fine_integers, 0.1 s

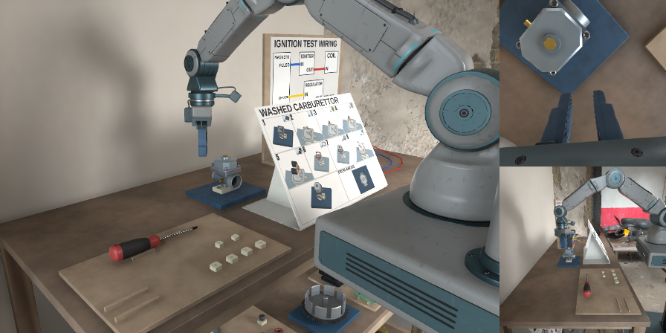R 666 129 137, -4 4 -100, -84 54 5, 22. Base. Camera -223 633 407, 77 -57 -30, -60 -80 0
66560,12914,13724,15020,-27453,-880,2186,0,0,0

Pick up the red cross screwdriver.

63670,17182,12930,16526,-26586,-731,2486,-6,6,-3
